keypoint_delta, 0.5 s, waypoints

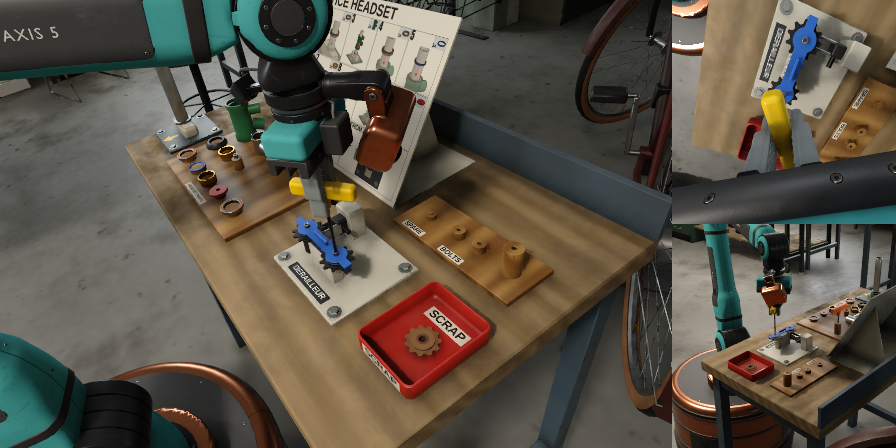R -66 332 444, 2 100 0, 39 0 92, 15. Camera 1291, -10 64 76, 99 15 0

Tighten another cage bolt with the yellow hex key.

R487478517518499515482499489
